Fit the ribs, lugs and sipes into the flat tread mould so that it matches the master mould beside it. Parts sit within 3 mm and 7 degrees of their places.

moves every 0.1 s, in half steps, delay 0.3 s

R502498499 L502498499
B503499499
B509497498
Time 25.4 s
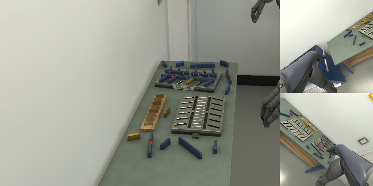C527 R619623630500600500401500513096t515488623i521606624m504606625r487607622l472604602e702622645 L576621439500600500599500487096t515512623i521394624m504394625r487393622l472396602e652623412

L501500502 B519493495
B528489493
B536486491
B543484489
B548482487
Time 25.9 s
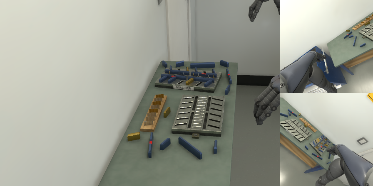C527 R615622634500600500401500514096t515488623i521606624m504606625r487607622l472604602e696622649 L569620444500600500599500486096t515512623i521394624m504394625r487393622l472396602e644623416

R503500501 B551481487
B553480487
B554480486
B553480486
B550481487
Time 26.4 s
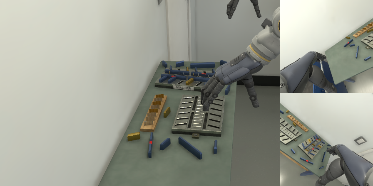C527 R595623653500600500402500519096t515488623i521606624m504606625r487607622l472604602e678622663 L540621465500600500598500481096t515512623i521394624m504394625r487393622l472396602e614623433

B545483489
B539486490
B531489492
B523491494
B514495496
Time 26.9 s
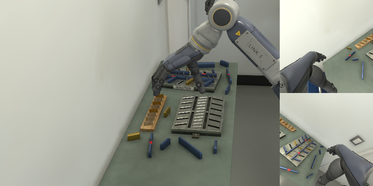C527 R576623672500600500403500523096t515488623i521606624m504606625r487607622l472604602e661622678 L513621487501600500597499476096t515512623i521394624m504394625r487393622l472396602e586623452

hold
hold
B500500500
E511505
E536518
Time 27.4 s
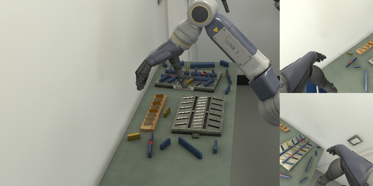C527 R572623677500600500403500525096t515488623i521606624m504606625r487607622l472604602e656622682 L507620493500600500597500475096t515512623i521394624m504394625r487393622l472396602e579623456

E566533
E587544
E588545
E566534
hold
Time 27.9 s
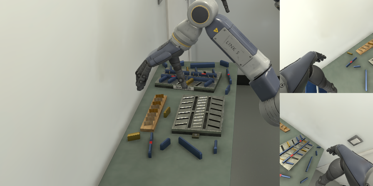C527 R572623677500600500403500525096t515488623i521606624m504606625r487607622l472604602e656622682 L506621493500600500597500475096t515512623i521394624m504394625r487393622l472396602e579623457

hold
hold
hold
hold
hold
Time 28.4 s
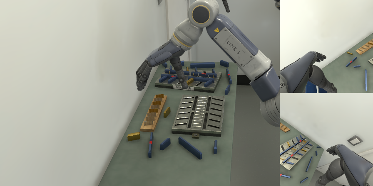C527 R572623677500600500403500525096t515488623i521606624m504606625r487607622l472604602e656622682 L506620493500600500597500475096t515512623i521394624m504394625r487393622l472396602e579623457

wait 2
Li501500500r500511501l500502501
Li502500500m501500500r500542494l502524507
Li502500500m502500500r502563467l506554496
Lr503551448l507561468
Lr502523457l505538455
Ll501510466
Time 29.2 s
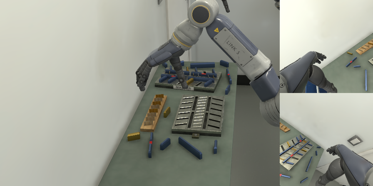C527 R572623677500600500403500525096t515488623i521606624m504606625r487607622l472604602e656622682 L506620493500600500597500475096t515512623i522395624m505394625r487423620l473411608e579623457

Ll500499484
Lr500500498
Lr500499496l501500496
Ri501500500r500489501l500498501 Lr500500498
Ri502500500m501500500r500458494l502476507 Lr500500498
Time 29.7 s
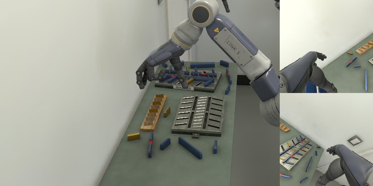C527 R572623677500600500403500525096t515488623i521606624m504606625r487607622l472604602e656622682 L506620493500600500597500475096t515512623i523394624m506394625r490461570l478461562e579623457

Ri502500500m502500500r502437467l506446496 Lr500500498
Rm502500500r503450448l507439468
Rr502477457l505462455
Rl501489465
Rl500500486
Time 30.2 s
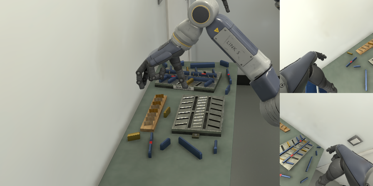C527 R572623677500600500403500525096t515488623i523605624m505606625r488550602l476562605e656622682 L506620493500600500597500475096t515512623i523394624m506394625r490460567l479461559e579623457

Rt500501500i501498501m500499500r500501495l500501494 Lt500499500i501502501m500501500
R505510493t500509501i500488501m500491500 L508510503500496500500t500491501i501512501m500509500
R510528483500498502500t500511501i500486501m500488500 L515530509500488502500t500488501i500514501m500512500
R515552470500494502500t500514501i500489500m500488500 L526554515500478502500t500486501i500512500m500512500
R518572462500492504500t500512500i500490499m500488500 L534574521500470502500t500489500i500510499m500512500
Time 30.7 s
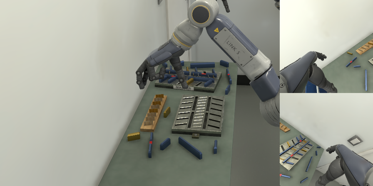C527 R572623677500600500403500525096t515489623i524604625m506606625r490540568l478539561e656623682 L506621493500600500597500475096t515512623i524396625m506395625r490460566l479461559e579624457

R522582456500492504500t500513500i500489500m500488500e540572454 L537586524500464504500t500490500i500511500m500512500
R523586453500492504500t500513500i500488500m500488500e542572443 L539590526500462504500t500489500i500512500m500512500
R523586453502492504500t500513500i500488500m500488500e541574431 L539590526500464504500t500488500i500512500m500512500
R523586451500492504500t500510500i500488500m500488500e540574420 L539590526498464504500t500489500i500512500m500512500
R523586451500492504500t500509500i500488500m500488500e541572407 L539590526498464504500t500490500i500512500m500512500
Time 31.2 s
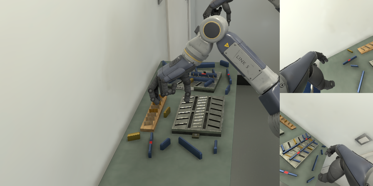C527 R576641668498600500402497519060t515509624i523583625m506585625r490540566l478539560e665640671 L514639498498600500600502501061t515492624i524417625m506415625r490460566l479461559e589641461

R523586451500490504500t500509500i500495500m500489500e539566393 L539590526498464502500t500491500i500505500m500511500
R514564464502492504500t500509500i500495500m500495500e504572379 L532570521498472502500t500490500i500505500m500505500
R506534481502496504500t500503500i500497500m500496500e446580363 L519542512498482502500t500497500m500504500
R507524485500498500500i500499500m500499500e415568358 L511524507500490500500t500496500
R509522485t500504499i500497499m500496499r500500499l501500499e425542379 L509520505500492500500t500497499i500502499m500503499
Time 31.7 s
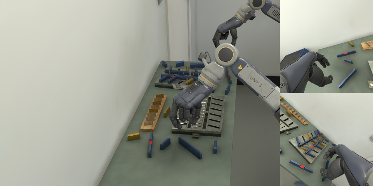C527 R582664655494600501401494511027t515525625i523567625m506567626r490540566l478539560e674660643 L524664506495600498594506534028t515476625i524433625m506433625r490460566l479461559e602658473

R509520485500498498500t500501500i500499500m500499500e442520405 L508520503498492500500t500492498i499504499m500505498r500499498l500500498
R509518489500498500500t500504499i500498499m500498499 L511520505498492500500t500499500i500500501m501500500r500499500l500500501
R509518491500498500500t501507498i500496499m500497499r500500497l500500498 L513518507500492500500i500499501r500500501l500500501
R507520489500498500500t500500501i500501500m500501500r500500501l500500501 L513520507500492502500e513508509
R507524485500496502500t500498501i500502501r500500501l500500501e458490422 L513526507500490502500m500499500
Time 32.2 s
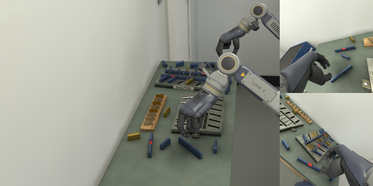C527 R583671651493600501401493509020t515529624i523564625m506564625r490540566l479539559e656671611 L526671507494600497590507544015t515468623i523438625m506438624r490460565l479461558e606661477

R507522485e472488439 L511522507500490500500
R507512491 L507510505
hold
R502500502
hold
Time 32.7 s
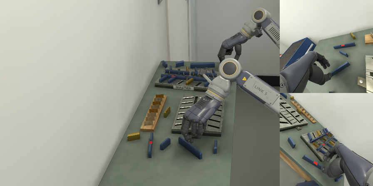C527 R585677648492600501401491507019t515530624i523564625m506564625r490540566l479539560e646669594 L529677509493600497586507551019t515470624i524436626m507436625r490460566l479461560e609663479

hold
hold
hold
hold
hold
L502500500
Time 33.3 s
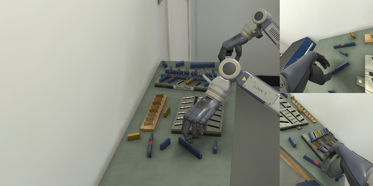C527 R585677648492600501401492507020t515530624i523565625m506564625r490540566l479539560e646669594 L529677509493600497586507551019t515470624i524436626m507436625r490460566l479461560e609663479

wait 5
R504498500 L504498500
hold
hold
hold
R497514492e498494482 L495512507
R494528484e498490464 L487524513500498502500
R494536482e502488460 L486530516
R494536484e507488465 L487532513
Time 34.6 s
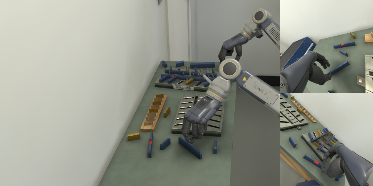C527 R585677648492600501401492507020t515530624i523565625m506564625r490540566l479539560e646669592 L529677509493600496586508551019t515470624i524436626m507436625r490460566l479461560e609663480

R499532488e507488473 L493530511
R501524494e506492481 L499524508
R502514498 L502512504
hold
hold
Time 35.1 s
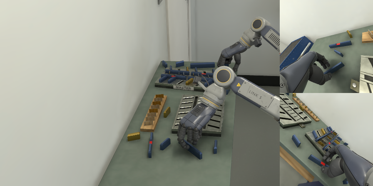C527 R583686644492600501401492507020t515530624i523565625m506564625r490540566l479539560e647666583 L526686513493600497585508552019t515470624i524436626m507436625r490460566l479461560e610664482

R502502500t500505500i500496500m500497500 L500498500t500496500i500505499m500504500
Ri500495500m500496500 Lt500495500i500506499
Rt500505500i500495500 Lt500495500i500506500m500504500
Rt500505500i500495500m500496501 Lt500496500i500504500m500505500
Rt500501500i500495500m500496501 Lt500496500i500504500
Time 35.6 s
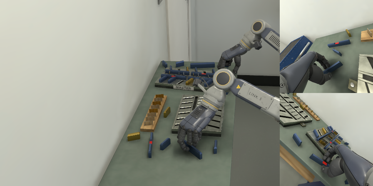C527 R583687644491600501401491507014t515533625i524562626m506562625r490540566l479539560e647665583 L525687513493600497585508552013t515468624i524440625m507439625r490460566l479461560e610664482

Rt500499500i500494500m500495500 Lt500495500m500505500
Ri500499500m500494500 Lt500498500i500501500m500501500
Rm500494499 Lt500494498i499503499m499502499r500500499l500500499
Rt500504499i500497499m500499499 Lt501490496i499505498m499504497r500500497l500500497
Rt500509498i499494499m500499498r500500499l500500499 Lt501488495i499506497m499505497l501500497
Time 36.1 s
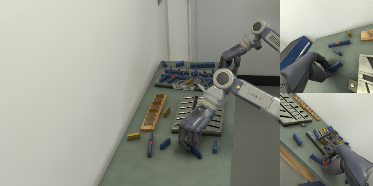C527 R583687644492600501401492507008t515533625i524556626m506556626r490540566l479539560e647665583 L525687513493600497585508552006t515465625i524443626m507443626r490460566l479461560e610664482

Rt501513496i499493498m500497497r500500497l501500497 Lt501489496i499506498r500500497
Rt501514496i498493498m500495498 Lt501488496i499506498m500506498r500500497l501499498
Rr500500497l501501497 Ll501499498
Rr500500497l501500497 Lr500500497l500500498
R502498500i499493497l500500498 L502496500r500500497l500500498
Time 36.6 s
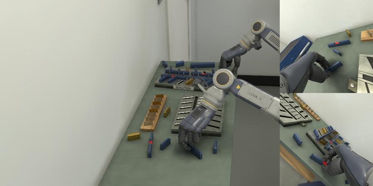C527 R583687644492600501401492507005t515535625i524555626m506555625r490540564l479539557e647665583 L525687513493600497585508552005t515463624i524444625m506443625r490460563l479461556e610665482

R502486500m499495497r500500497l500500498 L502482500
R502470500 L502466500r500499497l500499498
R502454500r500501497l500501498 L504454502
R506446499 L504448502
R519452490e515510531 L502454502r500499499l500499499
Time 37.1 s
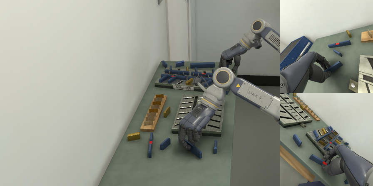C527 R583684644492600501401492507005t515535625i524554626m506555625r490540560l479540554e648666585 L525683513493600497585508552005t515463624i524444625m506443625r490460559l479460553e608664482

R530466481m500495498r500501498l500501498e508498497 L502468502
R532480479e497490472 L502482500
R526492483 Li498506498r499499499l500500499
R515500490t502513496r499502499
hold
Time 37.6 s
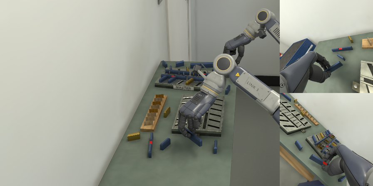C527 R588674641491600501401491507005t515535625i524554626m506555625r490541557l478541551e650667587 L526674513493600496585508552005t515463624i524444625m506443625r490459557l478458552e602661480

hold
hold
L505498512498506500500
R504498500 L507496525498514500500
L508496543498524500500e492494497
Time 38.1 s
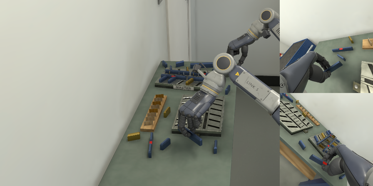C527 R590674640492600501401492507005t515535625i524554626m506555625r490543556l478541551e649666584 L525674513493600497585508552005t515464624i523444625m506443625r489458556l478458551e602661480

L512496555498530500500e488494497
L512494559498532500500e486496499
L510494561498534500500e484494502
L510494561498534500500e482492502
L512494561498534502500e480492502
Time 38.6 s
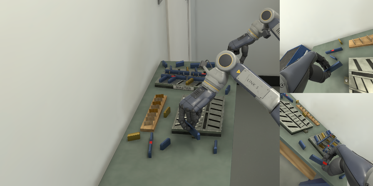C527 R590674640492600501401492507005t515535625i524554626m506555625r490543556l478541551e649666584 L527673525492600496595509531005t515464624i523444625m506443625r489458556l478458551e600661480

L512494561498534502500
L512494561498534502500
L510494559498534502500
L510498557498532500500
L509508547498528500500e484492502
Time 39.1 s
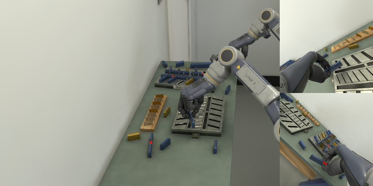C527 R590674640492600501401492507005t515535625i524554626m506555625r490543556l478541551e649666584 L530672542490599496599510499005t515464624i523444625m506443625r489458556l478458551e594659481

L508520535498520502500e498498498
R502498500 L506528519500510502500e510504499
L505528508
L502516500
Rt503513496i498492497 Lt500489497r500499500
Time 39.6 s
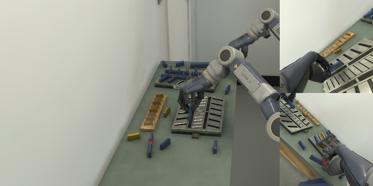C527 R590674640492600501401492507005t515535625i524554626m506555625r490543556l478541551e649666584 L531677554488599497597511477005t515464624i523444625m506443625r489458556l478458551e592658482

hold
hold
L508496499500502502500
L510498501498502504500
L508500501
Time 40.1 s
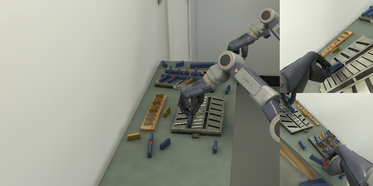C527 R590674640492600501401492507005t515535625i524554626m506555625r490543556l478541551e649666584 L531679554488599497597511477005t515464625i523444625m506444625r490457556l478458551e593658482

L502502498498498502500
L500506498
L500508500500496500500
L502504502500498500500
L504502504
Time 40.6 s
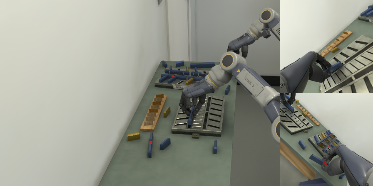C527 R590674640492600501401492507005t515535625i524554626m506555625r490543556l478541551e649666584 L532680554486599496596513477005t515464625i523444625m506444625r490457556l478458551e595659481

L504502502504502500500
L502504500506504499500
L502506498508504499500
L502506498506500497500
L502502498
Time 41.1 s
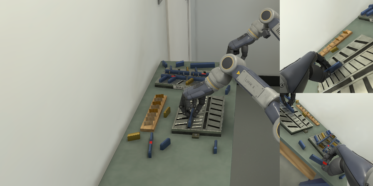C527 R590674640492600501401492507005t515535625i524554626m506555625r490543556l478541551e649666584 L532682554486599499596513477005t515464625i523444625m506444625r490457556l478458551e597660481

L502500500502500500500
hold
hold
hold
Re511506511
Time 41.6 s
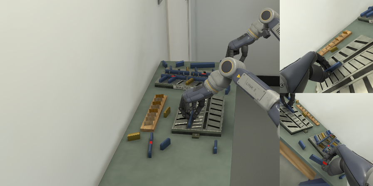C527 R590674640492600501401492507005t515535625i524554626m506555625r490543556l478541551e649666584 L532683554487599502596513477005t515464625i523444625m506444625r490457556l478458551e599660481

Re522508518
Re524508520
Re522506518
hold
Re511502511
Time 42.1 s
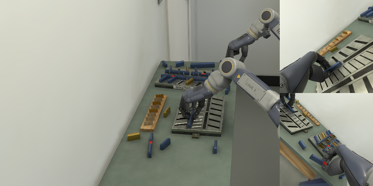C527 R590674640492600501401492507005t515535625i524554626m506555625r490543556l478541551e653667586 L532683554487599502596513477005t515464625i523444625m506444625r490457556l478458551e599661481

hold
hold
L502500498
R500498498 L502504498t501491497i500504499m500504498
R488498485500502500500 Lt500497499i500501499m500501499
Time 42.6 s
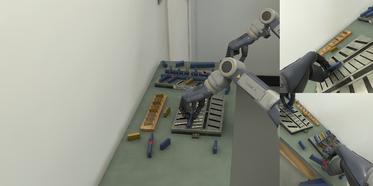C527 R590674640492600501401492507005t515535625i524554626m506555625r490543556l478541551e656667588 L532683554487599502596513477005t515464625i523444625m506444625r490457556l478458551e599660481

R474498466502504500500 Lt500501500i500499500m500499500
R457496448502504500500m500496499 L502502500t500503500i499498500m500498500
R443494433502506500500 Lt500504500i499497500m500497500
R436496428502508500500e515506527 Lt500506501i500496500m500496500
R436496428502508500500e503514546 L504500500t500507501r500502503l501501504
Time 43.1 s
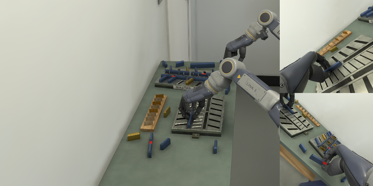C527 R584674633492600502401492509005t515535625i524554626m506555625r490543556l478541551e659667587 L532683554487599502596513477007t515464624i524442626m507441626r490457556l478458551e599661480

R443494437502508500500e491518567 L504488500t500507501r501503504l500501503
R452494445500506500500e479518593 L502474500t500507501r500500505l501502506
R457496448500506500500e464516636 L500466498t500503500i500498500m500498500r500500503l500501503
R457500450500506500500e436502665 L489466487t500500499r500500502l500500503
R452496447500506502500e408484646 L477470476500498500500r500500502l500500502
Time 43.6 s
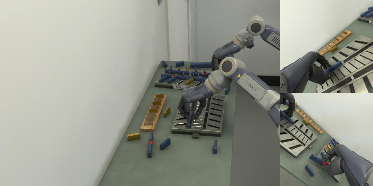C527 R567673615493600504402493516005t516535625i524554626m507555626r490543556l478541551e658670603 L532681554487599502596513477018t515471625i523438626m507437626r490459560l478460554e598660481

R450496447502508500500 L464476461500494498500t500499500r500500502
R441494434500508500500 L448490441500492498500r500500502l501500502
R436494426500508500500 L434502428500492498500r500500502e493480471
R436494424500508500500 L432506425500492498500l501500501e491476469
R443498431500506500500 L432504425502492498500r500501501e489478473
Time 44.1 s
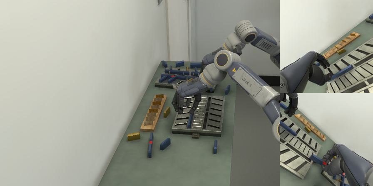C527 R553673600494600507403493522005t516535625i524554626m507555626r490543556l478541551e633666634 L523674545488599501597512480020t515471624i523436626m507436626r490459564l478461558e594656477

R456514446500504502500 L432504425502492498500r500501501e488480479
R472526467500504502500 L435504430500492498500e484478482
R490530485 L441504438500492498500e482478486
R500526498 L450502447500494500500e483480490
R504514502 L466500461500496500500
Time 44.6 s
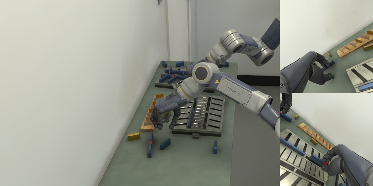C527 R539676584495600508404493528005t516535625i524554626m507555626r490543556l478541551e612658630 L504676524491600501599509488020t515471625i523436626m507436626r490460566l479461559e591650470

L480500478500496500500
L493498491
hold
Rt503513496m499495497
hold
